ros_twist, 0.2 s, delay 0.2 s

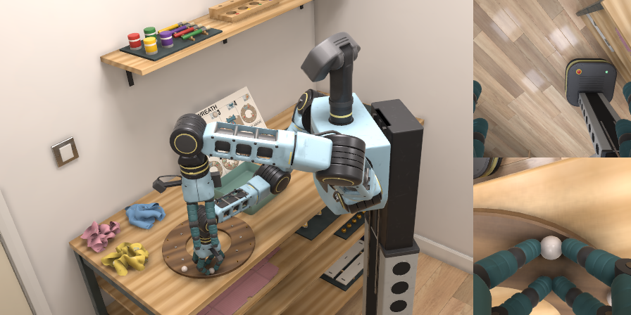R 486 -37 32, 6 -12 -99, 89 45 0, 15, tips 18 -16 131, 19 15 131, -19 7 130, -19 -7 131. L 452 358 524, 0 0 -100, 0 -100 0, 112, tips 19 66 131, 19 -66 131, -19 -66 131, -19 66 131. Base. Camera 396 1271 1242, -3 -85 -53, -99 10 -10

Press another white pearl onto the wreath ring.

right_twist: {linear: {x: -0.003, y: -0.002, z: 0.061}, angular: {x: 0.00, y: 0.00, z: 0.00}}
right_gripper: {position: 0.015}
right_thumb: {thumb_x: -0.001, thumb_y: -0.017, thumb_z: 0.003}
right_index: {index_x: 0.000, index_y: 0.016, index_z: 0.003}
right_middle: {middle_x: 0.000, middle_y: 0.015, middle_z: 0.004}
right_ring: {ring_x: 0.000, ring_y: -0.012, ring_z: 0.005}
left_twist: {linear: {x: 0.000, y: 0.000, z: 0.000}, angular: {x: 0.00, y: 0.00, z: 0.00}}
left_gripper: {position: 0.112}
left_thumb: {thumb_x: 0.000, thumb_y: 0.000, thumb_z: 0.000}
left_index: {index_x: 0.000, index_y: 0.000, index_z: 0.000}
left_middle: {middle_x: 0.000, middle_y: 0.000, middle_z: 0.000}
left_ring: {ring_x: 0.000, ring_y: 0.000, ring_z: 0.000}
cmd_vel: {linear: {x: 0.000, y: 0.000}, angular: {z: 0.00}}
